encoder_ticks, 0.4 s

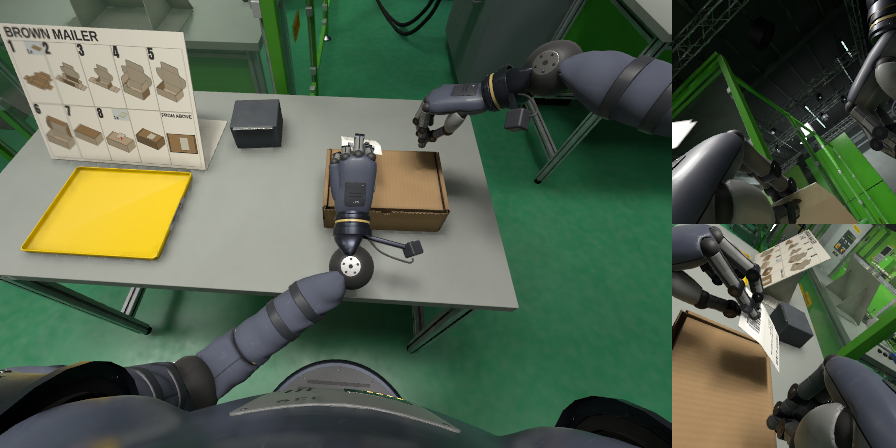R joints 93 48 -104 89 125 -41 -47, 586 -146 965, 6 16 -99, 36 92 17, 0, tips 13 50 121, 21 49 125, 3 49 124, -12 51 122, -28 53 110. L joints 8 4 -50 104 -96 -51 86, 532 -18 986, 97 3 -26, -26 0 -97, 0, tips 15 -41 124, 24 -51 126, 6 -53 124, -10 -43 56, -22 -42 51. Torso joints 691. Camera 118 4 1388, 52 3 -85, 6 -100 0
3106,2596,870,3055,3471,1586,1517,0,13,50,121,21,49,125,3,49,124,-12,51,122,-28,53,110,2141,2088,1475,3234,951,1468,3027,0,15,-41,124,24,-51,126,6,-53,124,-10,-43,56,-22,-42,51,691

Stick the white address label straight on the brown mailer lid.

3107,2595,870,3055,3471,1586,1518,0,20,79,101,19,28,114,5,39,119,-12,51,122,-28,54,110,2174,2032,1396,3167,953,1400,3012,0,18,-52,120,21,-43,122,6,-49,122,-10,-43,56,-21,-41,51,691
